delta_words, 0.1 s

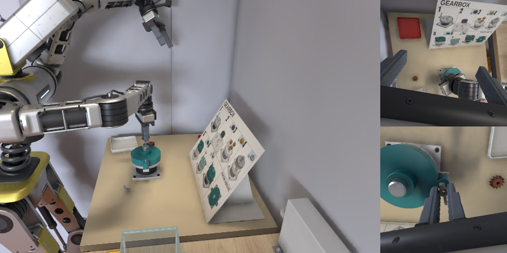R -169 536 997, 0 100 0, -43 0 90, 13. L -92 181 1137, 50 81 -30, -19 -24 -95, 110. Base. Camera 655, 1 43 90, 100 -3 0

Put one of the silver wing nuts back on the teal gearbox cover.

R left 1 down 5 tipaway 0 close 13 L right 0 B500500500
